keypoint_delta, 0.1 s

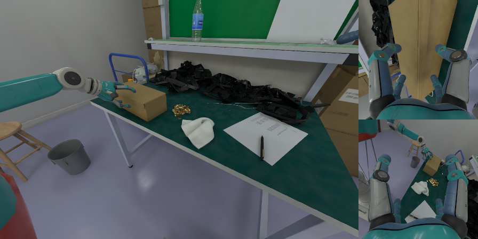R 256 -18 186, -88 35 31, 43 35 83, 126, tips 0 -73 123, 72 0 123, 0 72 123, -72 0 123. L -252 246 527, 50 58 65, 31 58 -76, 89, tips 0 51 123, 51 0 123, 0 -51 123, -51 0 123. Camera 354, 0 59 81, 100 0 0

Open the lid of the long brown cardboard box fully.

R500500499500500501500499501 L507505513502502498499497504t500500500i500500499m500500499r500500499
